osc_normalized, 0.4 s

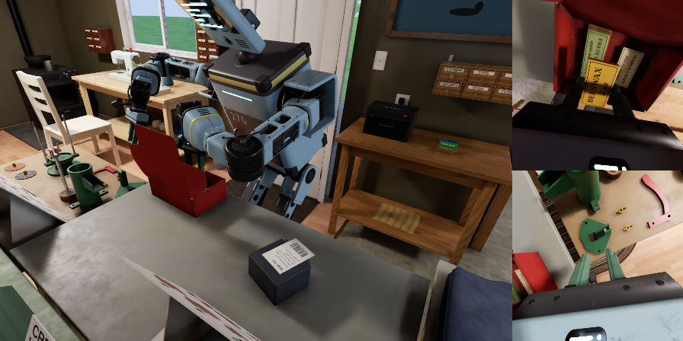R 440 -341 945, 34 0 -94, 0 -100 0, 30. L 357 5 923, 0 1 -100, 23 -97 -1, 47. Base. Camera 817 826 1424, -59 -64 -48, -74 67 2

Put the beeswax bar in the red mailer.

[0.000, 0.000, 0.000, 0.000, 0.000, 0.000, 0.46, 0.107, -0.361, -0.233, 0.002, 0.002, -0.027, 0.23, 0.000, 0.000, 0.000]
